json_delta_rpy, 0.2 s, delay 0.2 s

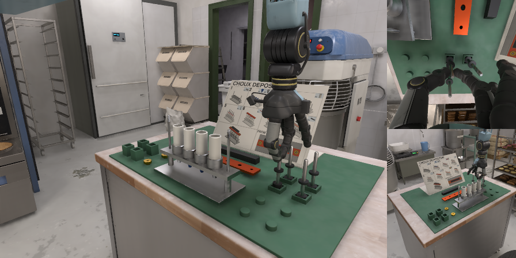R 624 -92 1023, 6 -1 -100, 98 -19 6, 4, tips 0 -14 175, 30 107 170, 0 13 177, -30 106 171. Camera -15 -260 1277, 78 56 -28, 58 -82 -2

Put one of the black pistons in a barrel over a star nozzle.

{"arm": {"position": {"x": -5.2, "y": 8.3, "z": 41.6}, "grip": 0.00, "index": {"index_x": 0.0, "index_y": -1.8, "index_z": 1.0}}}
